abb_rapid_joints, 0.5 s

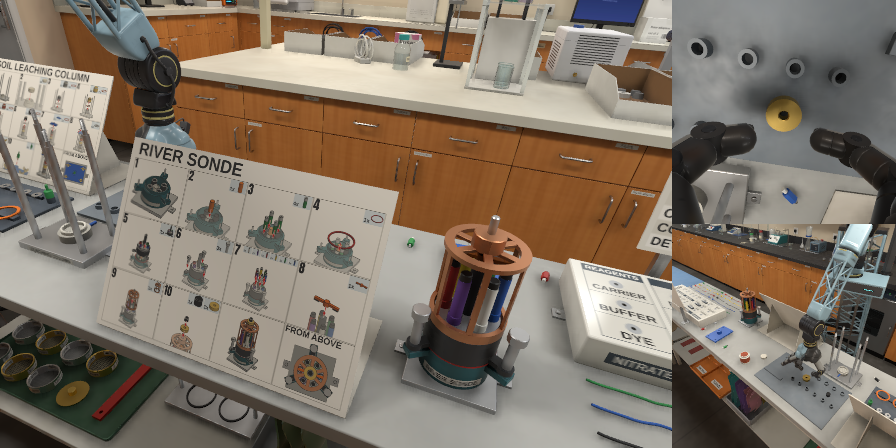R joints -14 54 -18 99 29 32 75, 744 10 56, 0 0 -100, -12 -99 0, 46, tips 0 -36 158, 30 124 157, 0 33 160, -30 125 157. Torso joints 606. Base. Camera 3 -413 480, 86 6 -51, 11 -99 6
MoveAbsJ [-14.3,54.2,-18.4,98.6,29.4,31.7,74.7], vmax, fine, tool0;
g_MoveTo 45.6;
Set_thumb [0.0,-35.9,157.9];
Set_index [30.3,124.4,157.0];
Set_middle [0.0,32.9,160.3];
Set_ring [-30.3,124.6,156.8];
Set_torso [606.0];
Set_base [0.0,0.0,0.0];

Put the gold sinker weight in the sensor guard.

MoveAbsJ [-13.8,55.6,-17.8,98.1,29.9,30.7,74.3], vmax, fine, tool0;
g_MoveTo 45.9;
Set_thumb [0.0,-36.0,158.5];
Set_index [30.3,125.2,156.8];
Set_middle [0.0,33.7,160.1];
Set_ring [-30.3,125.4,156.9];
